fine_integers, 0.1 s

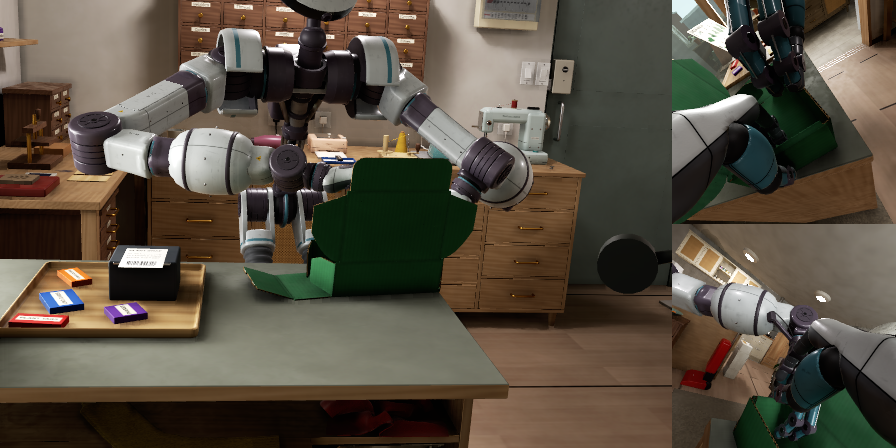R 671 70 991, 31 62 -72, 36 63 69, 7, tips 21 43 153, 30 71 155, 6 70 155. L 748 104 897, 0 0 -100, -2 100 0, 24, tips 21 -36 153, 30 -81 154, 6 -81 154. Base. Camera 2174 -510 1361, -93 27 -24, 27 96 6
67111,6963,99080,6976,26886,10925,669,2145,4333,15350,2990,7051,15452,621,7034,15452,74769,10432,89702,281,-31401,-8,2401,2148,-3613,15328,2977,-8054,15440,573,-8054,15423,0,0,0

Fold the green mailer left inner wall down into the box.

67215,6957,99075,6966,26970,10857,450,2134,4526,15313,2980,7090,15482,623,7039,15449,74820,10471,89613,271,-31391,-12,2185,2135,-3753,15305,2975,-7878,15399,572,-8019,15415,8,-3,1
